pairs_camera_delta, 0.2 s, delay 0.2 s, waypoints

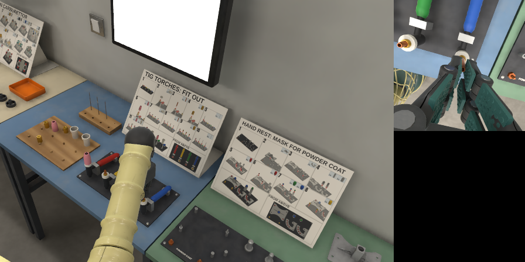R -183 204 1114, -10 76 65, 81 44 -38, 7. Base. Camera 1026, 10 -76 -64

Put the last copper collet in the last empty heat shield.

position x=+0 y=+3 z=+3 rotation rx=-0.2 ry=+0.1 rz=+0.2 grip=-6 | base forward=+0 left=+0 turn_left=+0.0
